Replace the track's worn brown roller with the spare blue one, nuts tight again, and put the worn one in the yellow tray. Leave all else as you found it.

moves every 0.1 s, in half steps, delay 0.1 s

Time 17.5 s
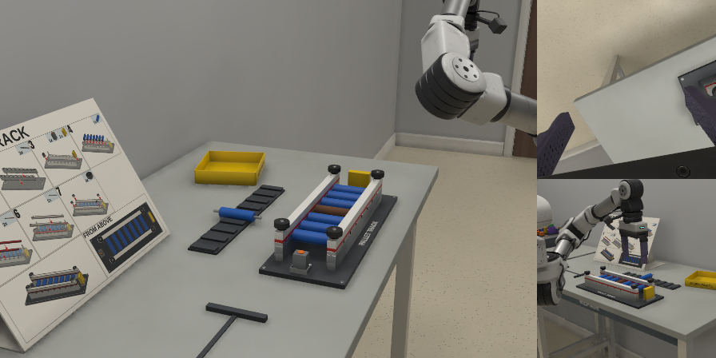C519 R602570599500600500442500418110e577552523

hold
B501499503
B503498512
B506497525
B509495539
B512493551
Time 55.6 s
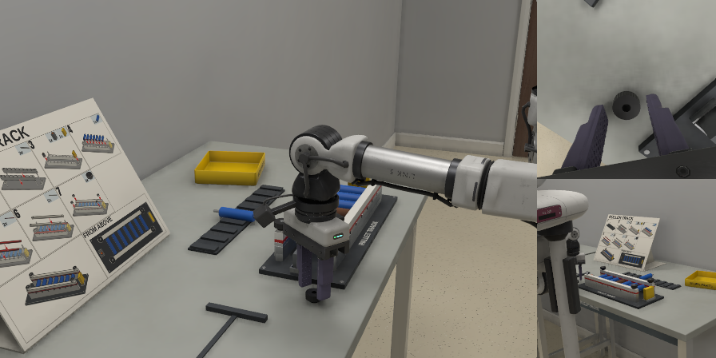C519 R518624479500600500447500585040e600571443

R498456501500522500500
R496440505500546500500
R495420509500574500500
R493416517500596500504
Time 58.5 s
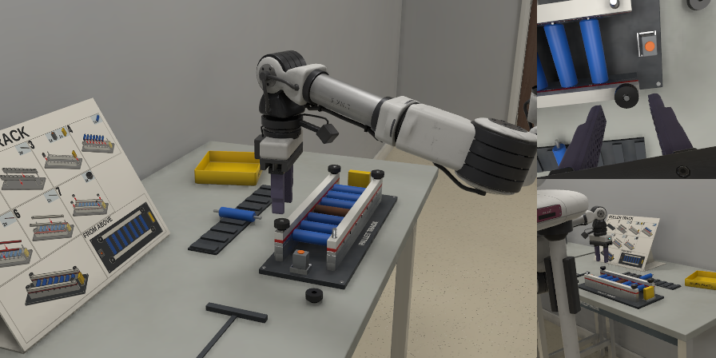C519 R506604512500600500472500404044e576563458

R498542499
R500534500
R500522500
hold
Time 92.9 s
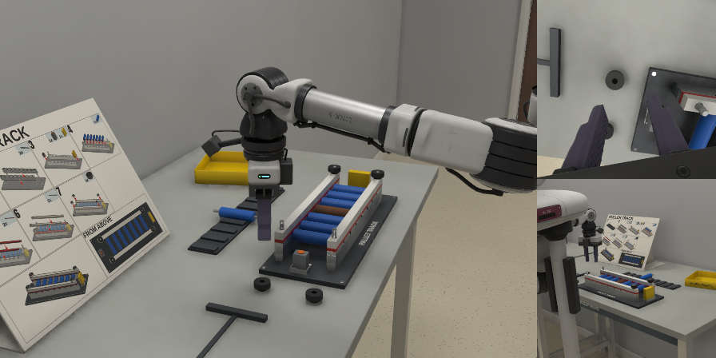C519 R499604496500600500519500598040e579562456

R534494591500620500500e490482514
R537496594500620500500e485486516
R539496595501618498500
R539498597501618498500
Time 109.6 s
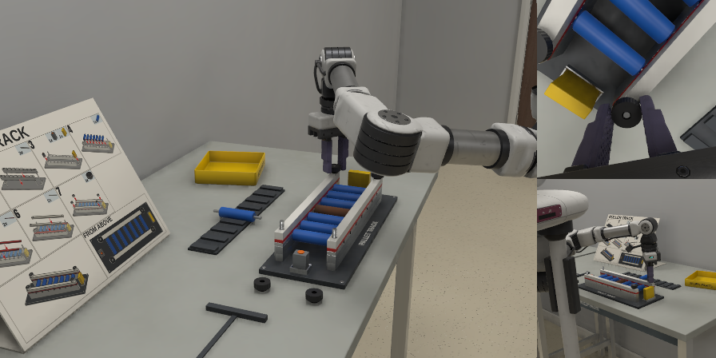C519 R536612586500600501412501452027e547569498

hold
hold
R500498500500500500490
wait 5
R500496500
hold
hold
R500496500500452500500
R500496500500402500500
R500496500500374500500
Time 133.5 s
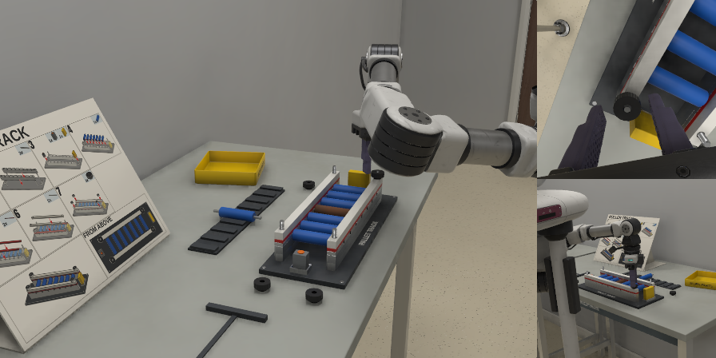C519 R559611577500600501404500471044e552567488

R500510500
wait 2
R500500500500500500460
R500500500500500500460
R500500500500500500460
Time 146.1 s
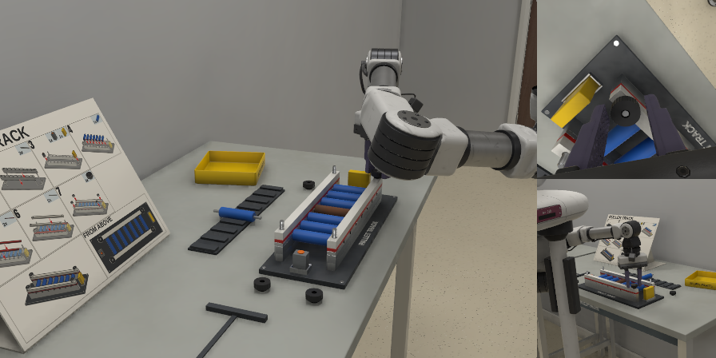C519 R559611577499600500542500409037e552566487

R500500500500628500500e499502502
R500500500500626500500
R502500501500626500500e502490501
R502502501500628500500
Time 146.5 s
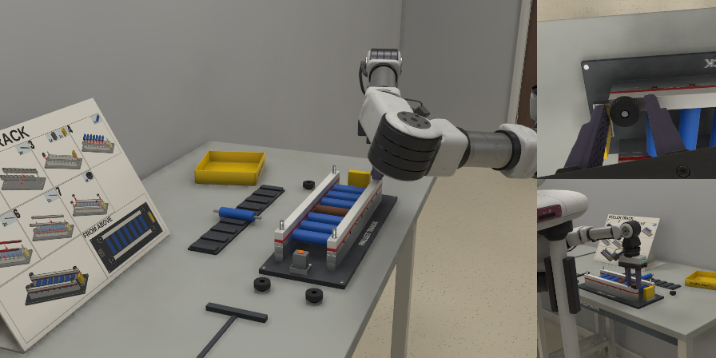C519 R559611577500600501456501410037e551567488

R500500500499628502500e495516503
R500500500500620500482
R500500500500580500500
R500502500500536500500
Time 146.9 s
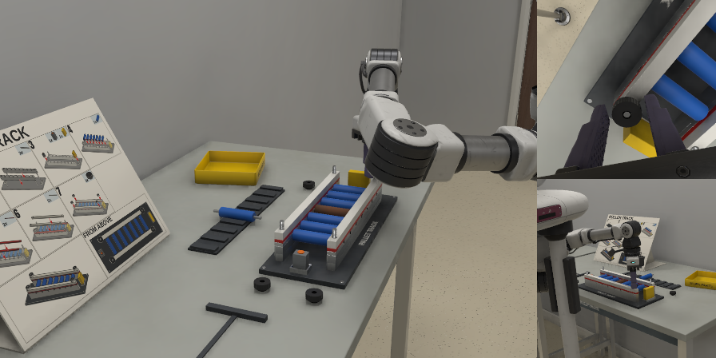C519 R559611577500600501406501467032e550572489

R500500500500510500500
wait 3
R500500500500500500490
hold
hold
R500500500500450500500
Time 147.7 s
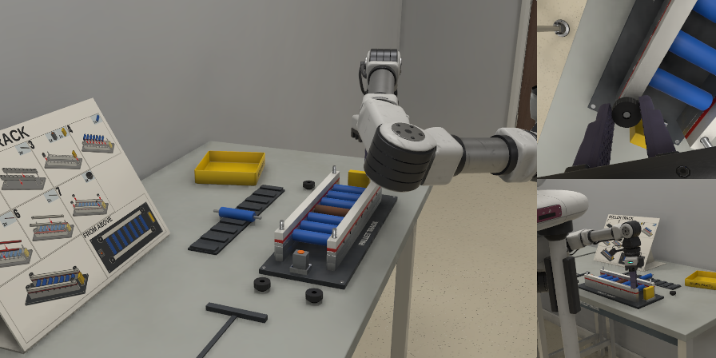C519 R558611577500600501404500471027e550572489

R500500500500402500500
R500500500500374500500
R498500499500374500500
R498500499500372500500
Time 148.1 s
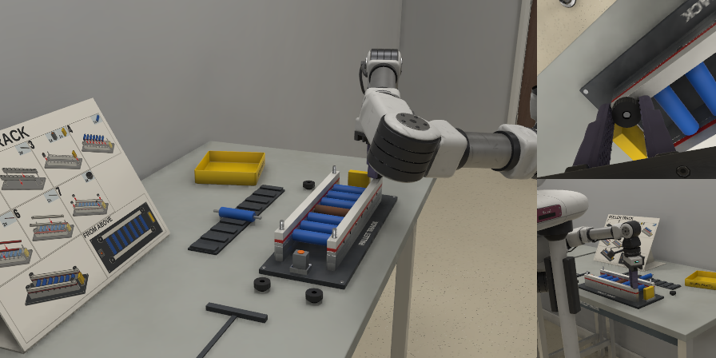C519 R559611577500600501442500419026e552565487

R498500499500372500500
R498500499500372500500
R498500499500372500500
R498500499500372500500
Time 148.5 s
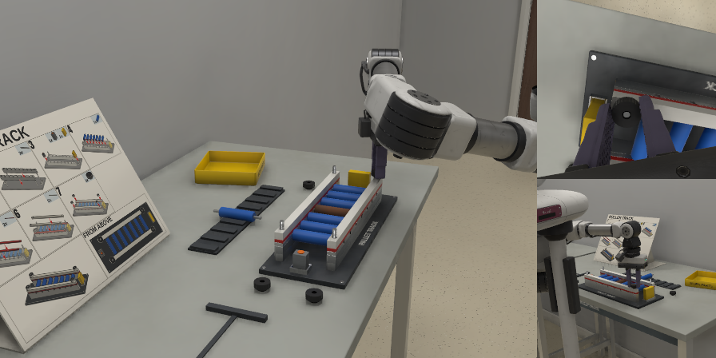C519 R559611577499600500526500403026e555555487

R498500499500374500500e510474501
R498500499500374500500e502496501
R498500499500372500500e498504501
R499500498500372500500e500500500
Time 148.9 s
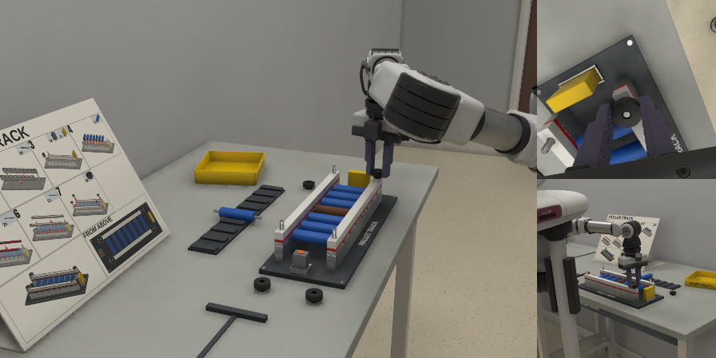C519 R559611577499600500591500459026e556552487

R499498498500372500500e501500498
R501498496500372500500e502496499
R501498496500374500500e501500498
R501498496500374500500e497510497
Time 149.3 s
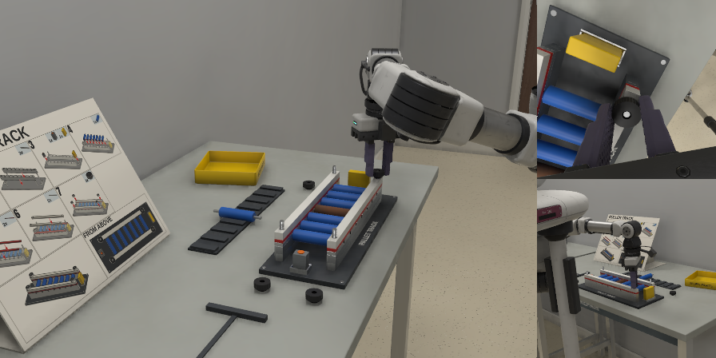C519 R558611578500600500589500545026e557552487

R501498496501372498500e501500502
R503498497501372498500e500502500
R502498499500372500500e502494499
R502500499500374500500e498504499
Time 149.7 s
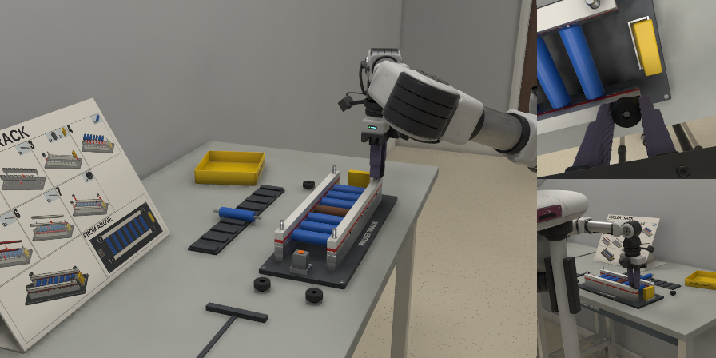C519 R558611577500600500522500598026e556552487

R502500499500374500500e502496499
R502500499501374498500e501502498
R502498499501380498514e503498497
R502498499500418500511
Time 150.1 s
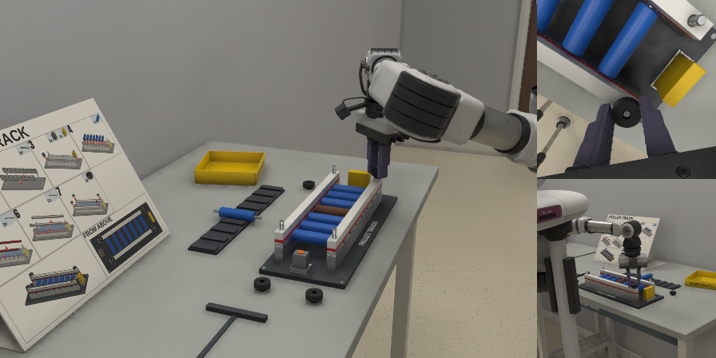C519 R558611577500600500439500579026e557551487

R502498499500462500500
hold
R500500500
R500502500500500500500
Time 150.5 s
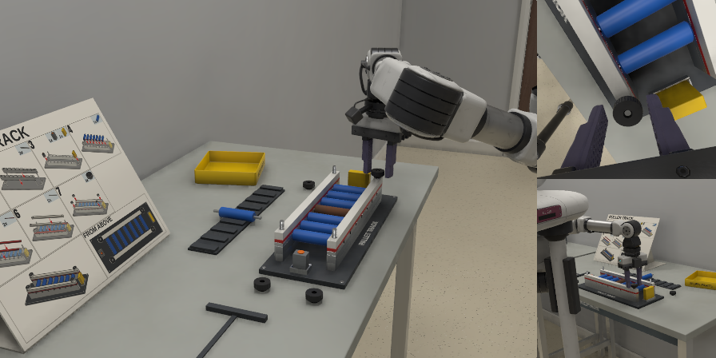C519 R558611577500600500420500560038e557550487

hold
R500500500
hold
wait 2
R500500500500550500500
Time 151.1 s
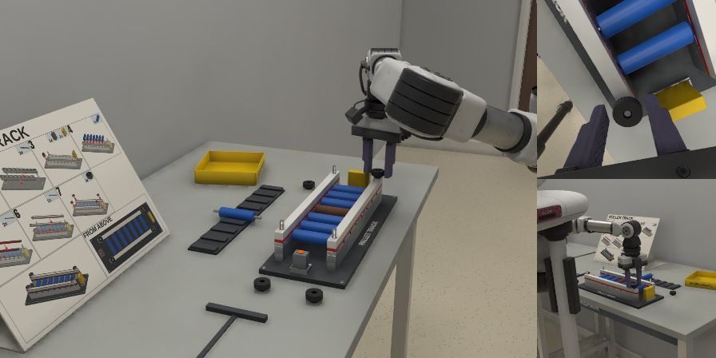C519 R558611577500600500420500560037e557550487

R500500500500598500500e481546501
R500500500500626500500
R500500500500626500500
R500500500500628500500
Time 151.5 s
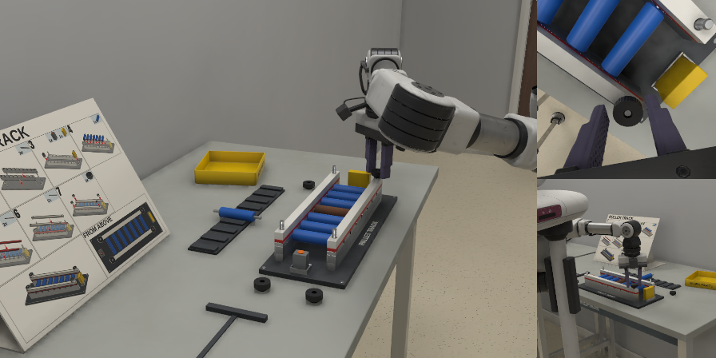C519 R558611577501600500473500596037e554559487

R500500500500628500500e485548510
R499500502500626500500e490530505
R499500502500626500500e496508505
R500500500500626500500
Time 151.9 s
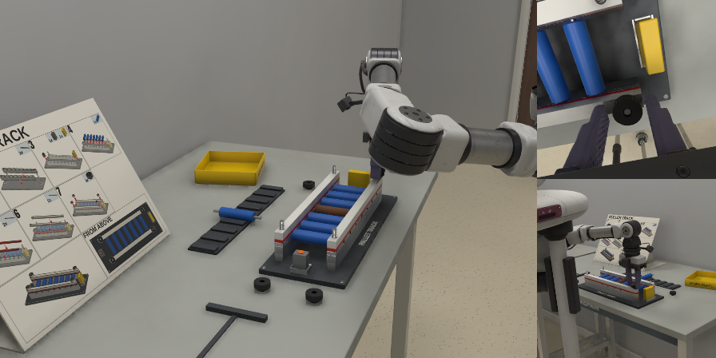C519 R558611577500600500557500582037e552565488

R501500498500628500500e501500496
R500502500500628500500
R498500499500628500500e502494499
R499500502500628500500e501498498
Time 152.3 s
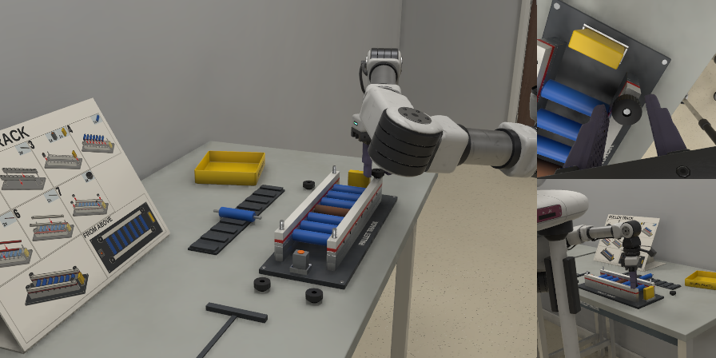C519 R559611577500600499600500508037e551567488

R500498500500626500500e501498498
R502498501500626500500e501498498
R500500500500626500500
R500500500500628500500e502494499
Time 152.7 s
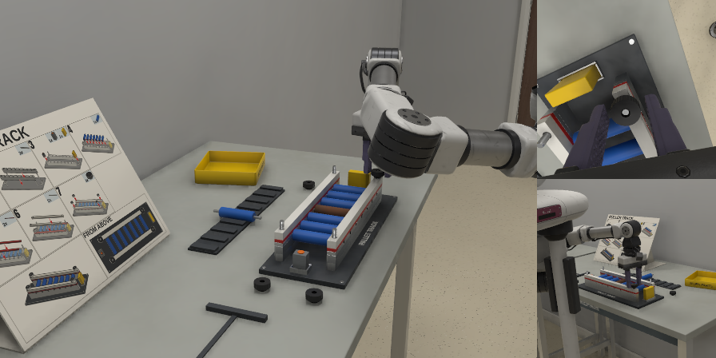C519 R559611577499600500569500428037e552567488

R500500500500628500500e500500500
R500500500500626500500e502490499
R500502500500626500500e500502500
R500502500500628500500e498510501
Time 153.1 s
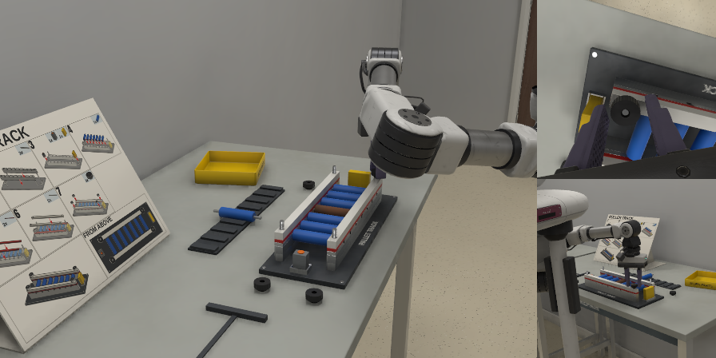C519 R559611577500600501488501401037e552566488

R500500500500628500500e500500500
R500500500500628500500
R500502500500618500482
R500500500500580500500
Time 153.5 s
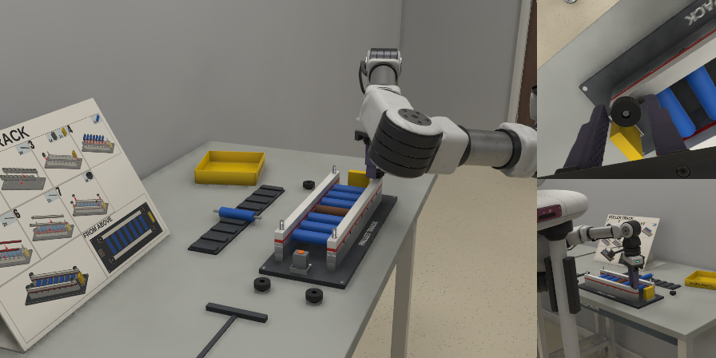C519 R559611577500600501415501447037e551569488

R500500500499538502500
hold
hold
hold
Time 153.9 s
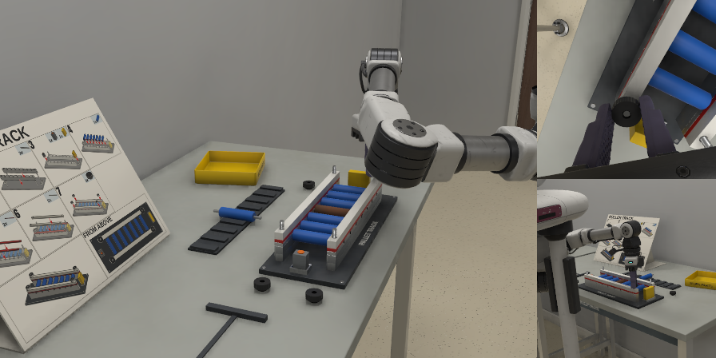C519 R558611577500600501404500471026e551571489

hold
R500500500500500500490
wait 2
R500500500500450500500
R500500500500402500500
R500500500500374500500e514448494
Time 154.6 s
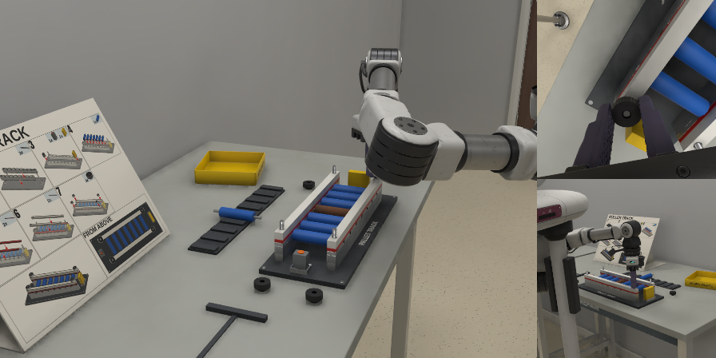C519 R559611577500600501418500442026e551568488

R500500500500374500500
R500500500500374500500
R500500500500374500500
R499500498500372500500
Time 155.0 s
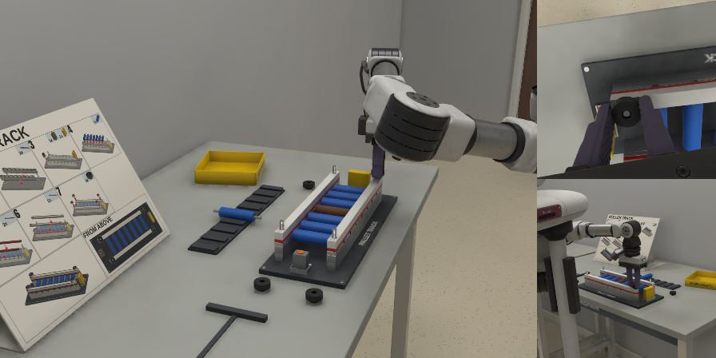C519 R559611577499600500493500400026e554557487

R499500498500372500500
R499500498500372500500e508480500
R501500498500372500500e502496499
R499500498500372500500e498506499
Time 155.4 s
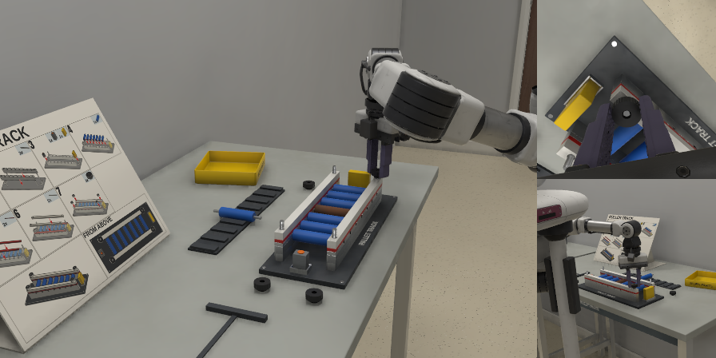C519 R559611577499600500573500432026e556552487

R499500498500374500500e502496499
R499500498500374500500e501500498
R499500498500372500500e502496499
R499500496500372500500e501502498
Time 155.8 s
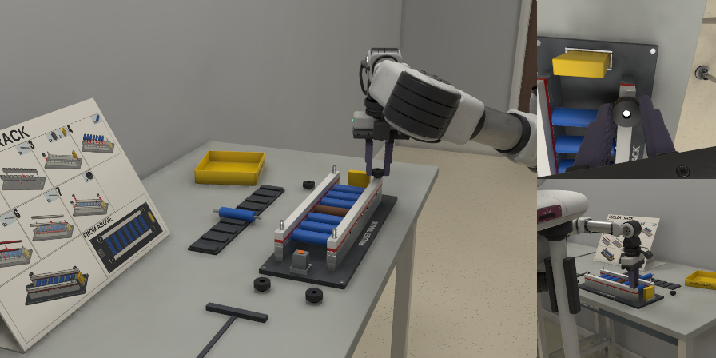C519 R559611577500600500599500513026e557551487

R501500496500372500500e498508499
R501500496500374500500e500502500
R501500496498374499500e498502499
R501500496498372499500e500498500
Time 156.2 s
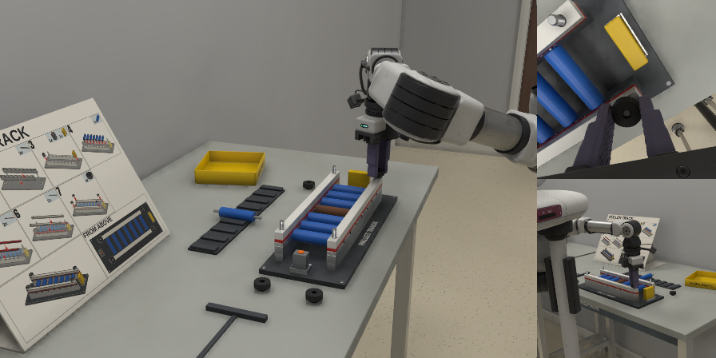C519 R558611577500600500553500585026e557552487

R501498496498372499500e500500500
R501500496498372499500e502496501
R501500496500374500500e498508499
R501500498500374500500e500500500
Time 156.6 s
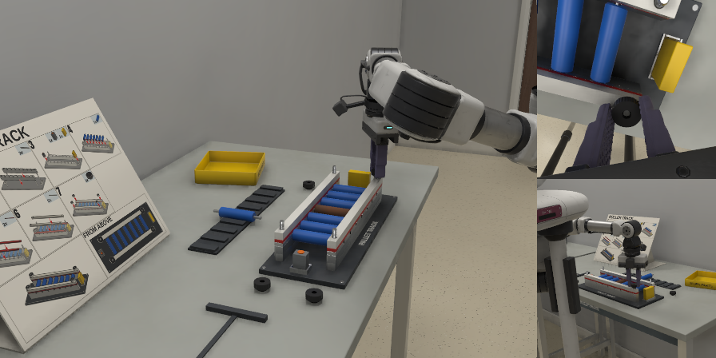C519 R558611577500600500467500594026e557552487

R501500498501380498515
R502500499500418500511
R502500499500462500500
hold
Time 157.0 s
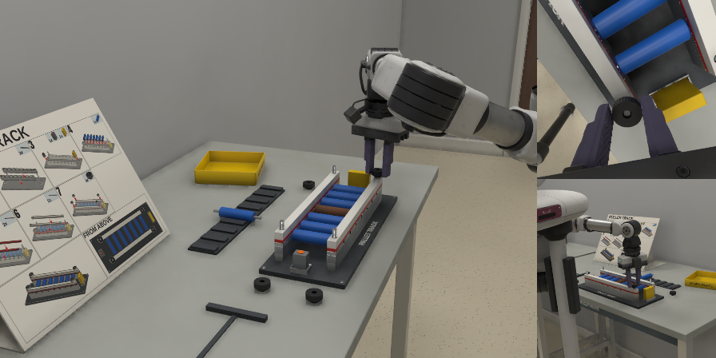C519 R559611577500600500420500560041e558548487

hold
hold
hold
hold
R500500500500548500500
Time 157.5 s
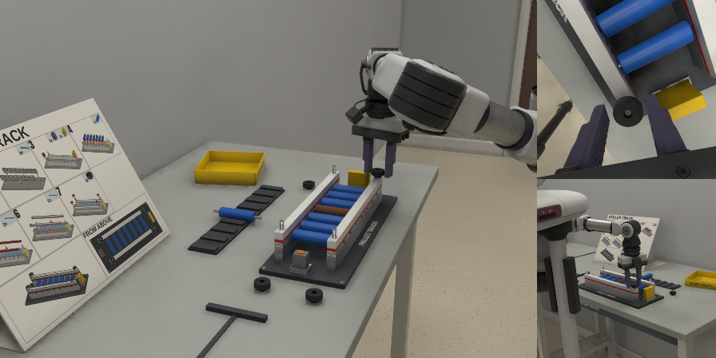C519 R558611577500600501420500560037e558548486

R500500500500598500500e480546503
R499500502498626499500
R499500502500626500500
R500500500500626500500
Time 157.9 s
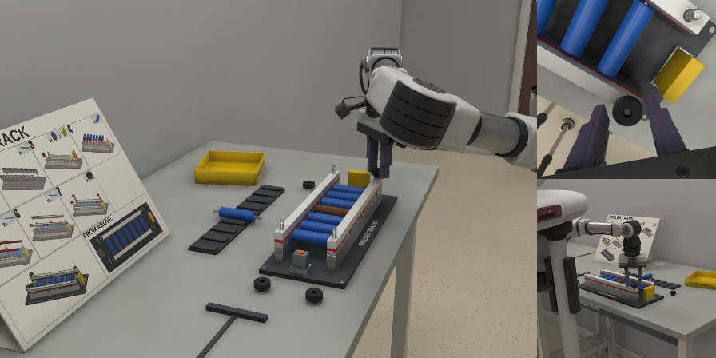C519 R558611577501600500483500599037e554557487

R499502498500628500500e484552504
R498502499500628500500
R500500500500628500500e493526504
R500498500500626500500e498506501
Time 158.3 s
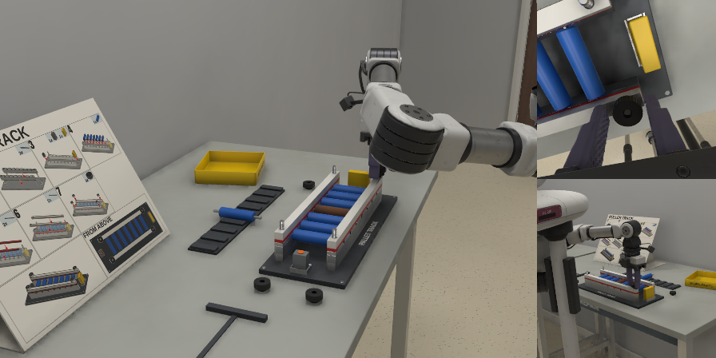C519 R558611577501600500566500575037e552566488

R500498500500626500500e499500502
R500500500500626500500e501498498
R500502500500628500500
R500500500500628500500e500500500
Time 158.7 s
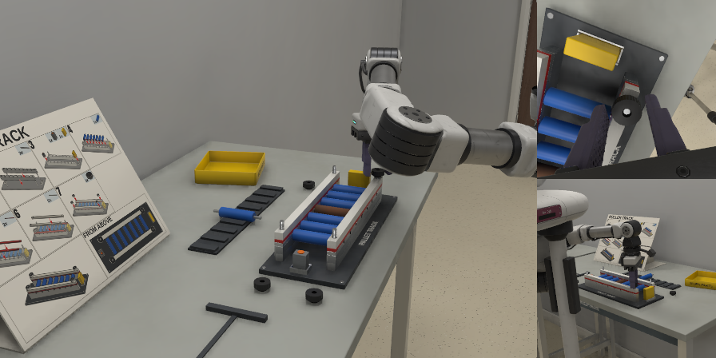C519 R558611577500600499600500497037e552566488

R500502500500628500500e501500498
R500500500500626500500e502496494
R500500500500626500500e501500498
R499500502500628500500e498506501
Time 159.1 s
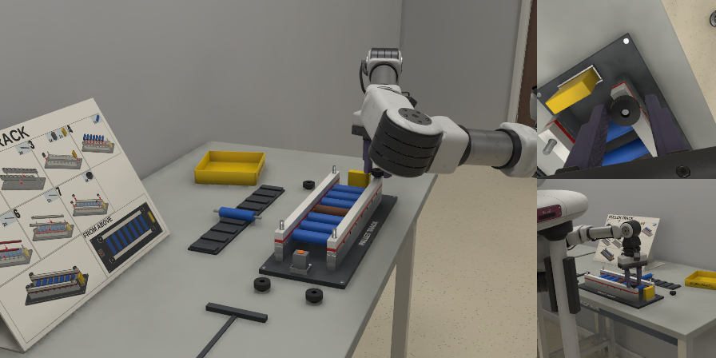C519 R559611577499600500561500421037e552566488

R500500500500628500500e502494501
R500500500500628500500
R500498500500626500500e502492499
R502500501500626500500e499500502
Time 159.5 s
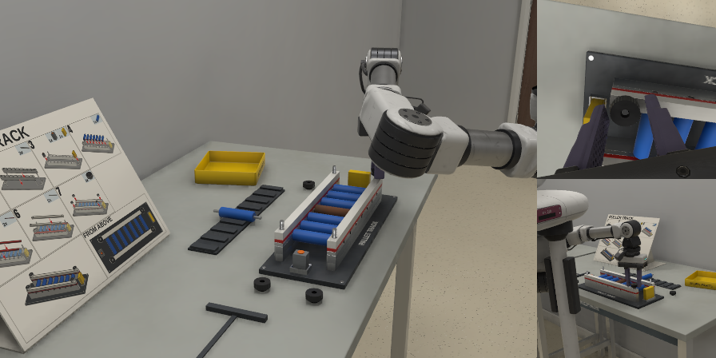C519 R559611577500600501477501403037e552567488

R500500500500626500500e502490501
R500500500500628500500e500500500
R498500499500620500463
R500500500500582500500
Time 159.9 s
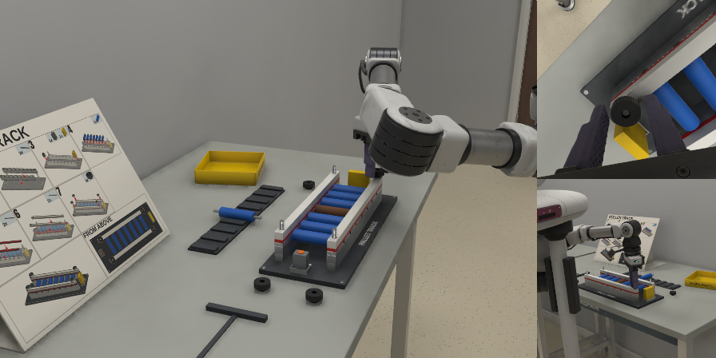C519 R558611577500600501411500455037e552567488

R500500500500538500500
hold
hold
hold
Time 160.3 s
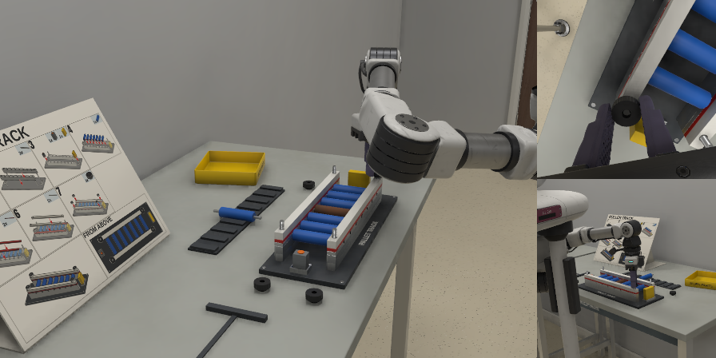C519 R558611577500600501404501471027e551569488

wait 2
R498500499500450500500
R498500499500400500500
R498500499500374500500
R498500499498372499500
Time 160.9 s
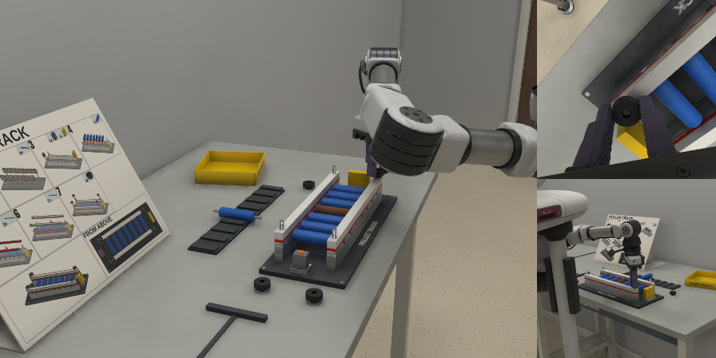C519 R558611577500600501433501426027e553563487

R500500500498370499500
R500500500500370500500e522438496
R500500500499370502500e520446497
R501500498500372500500e510476503
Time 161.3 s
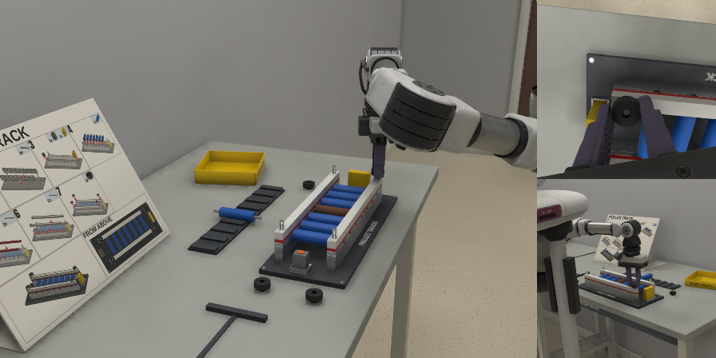C519 R559611577500600500516500401027e556553486

R501500498500372500500e505490497
R501500498500372500500e500500500
R501500498500372500500e499502502
R501500498500372500500e498506501
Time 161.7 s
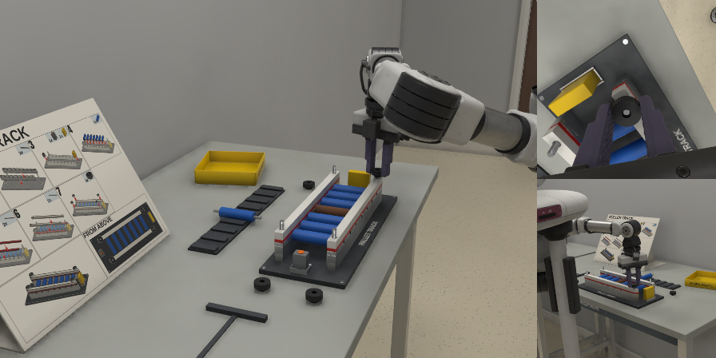C519 R559611577499600500587501451027e557552486

R501500498500372500500e500498500
R501500498500372500500e502496501
R501500498500372500500e498506499
R501500498500372500500e500500500
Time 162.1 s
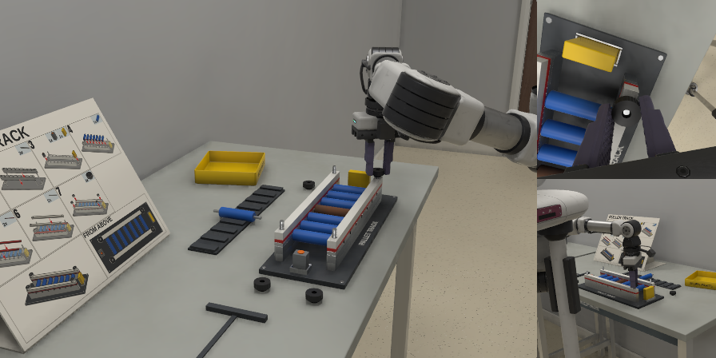C519 R558611577500600500593501537027e556552487

R501500498500372500500e498504499
R501500498500370500500e502494499
R501500498500370500500e500500500
R501500498500372500500e503494497
